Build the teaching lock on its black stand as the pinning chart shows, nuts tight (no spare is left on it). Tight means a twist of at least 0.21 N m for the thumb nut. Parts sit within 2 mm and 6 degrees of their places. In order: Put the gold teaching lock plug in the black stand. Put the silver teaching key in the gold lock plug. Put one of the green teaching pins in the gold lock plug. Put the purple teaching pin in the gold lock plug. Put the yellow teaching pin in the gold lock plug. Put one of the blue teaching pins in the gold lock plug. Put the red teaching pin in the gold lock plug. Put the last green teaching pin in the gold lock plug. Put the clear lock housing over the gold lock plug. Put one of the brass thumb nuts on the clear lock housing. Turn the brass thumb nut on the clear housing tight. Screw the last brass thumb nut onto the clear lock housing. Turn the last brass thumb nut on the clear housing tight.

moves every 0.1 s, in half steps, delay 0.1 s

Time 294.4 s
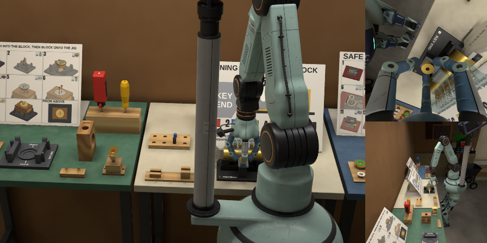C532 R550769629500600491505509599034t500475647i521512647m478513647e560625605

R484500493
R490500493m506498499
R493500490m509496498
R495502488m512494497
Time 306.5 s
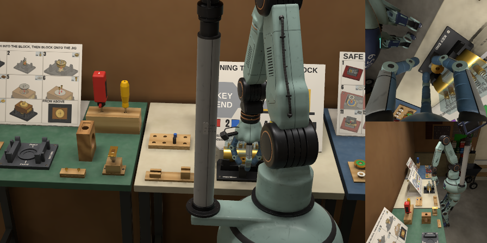C532 R553769625500600490505510599033t500475647i523508646m479512647e561624603

R497500514
R501500514i498507501
R503500514
R503500512i496507500
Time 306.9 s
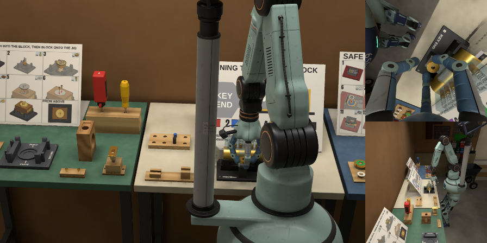C532 R553769627500600491505509599035t500475647i525509648m479512647e561625604

R502500508i494507499
R494500506i492506498
R484500505
R484500503i493502498
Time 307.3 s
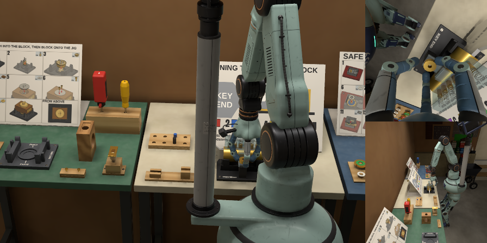C532 R552769629499600491505509599035t500475647i522516647m479512647e561625605

Ri499498499
Ri502496500
Ri503495501
hold
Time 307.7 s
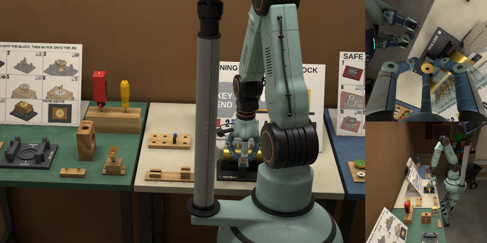C532 R550769629500600491505509599034t500475647i519514646m478512647e560625605

R492500498
R484500497
R486500495m502500499
R492502492m505499498
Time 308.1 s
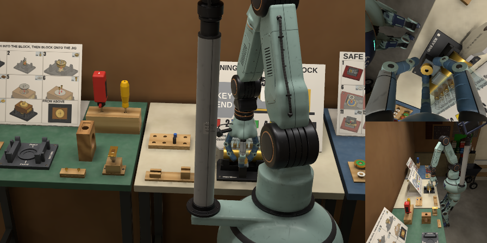C532 R549768629500600491505509599037t500475647i521512647m473514648e559625605

R493502490m508497498
R495502488m510496497
R495502488m512494497
R493502486m514493496
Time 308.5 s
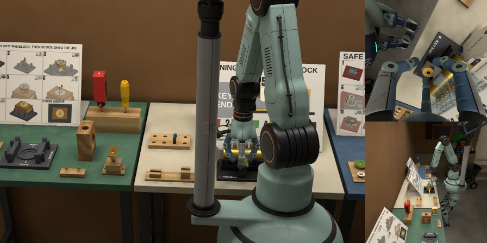C532 R548769627500600491505509599040t500475647i521512647m471517648e559625604

R491502488m516492496
R489500491m518493495
R488500493m519494495
R488500495m517496494
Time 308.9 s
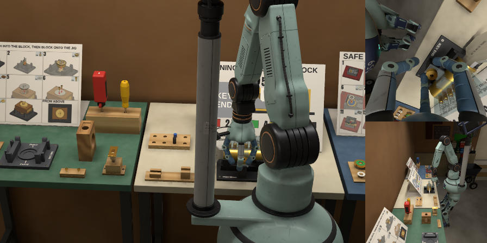C532 R547769625500600491505509599035t500475647i521512647m475509647e558625603

R494500494m512500496
R501500490m506503498
R511500489m494504503
R524502493m490504504
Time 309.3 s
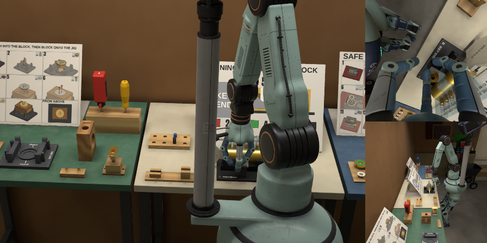C532 R546769623500600491505509599026t500475647i521512647m490508642e557624602

R530502498m490503504
R532500502m494502502
R524498507
R515500511
